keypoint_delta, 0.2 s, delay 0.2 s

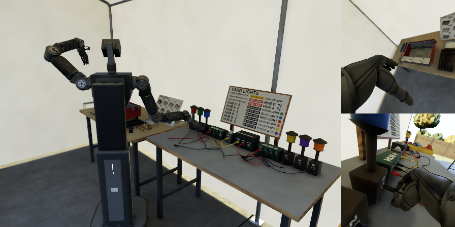R 266 712 1880, 46 87 16, 57 -14 -81, 2, tips 15 27 91, 16 46 92, 6 37 62, -8 34 55, -17 33 50. L -744 143 2052, 0 100 0, 6 0 -100, 81, tips 13 10 103, 18 -89 104, 3 -90 105, -11 -90 102, -24 -88 86. Base. Camera 1570, 0 28 96, 100 0 0

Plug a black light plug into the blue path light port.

R500500500503499496498501504t500504499i500494498m500500499r500500500l500500500 L500500500500500500500500500 B500500500
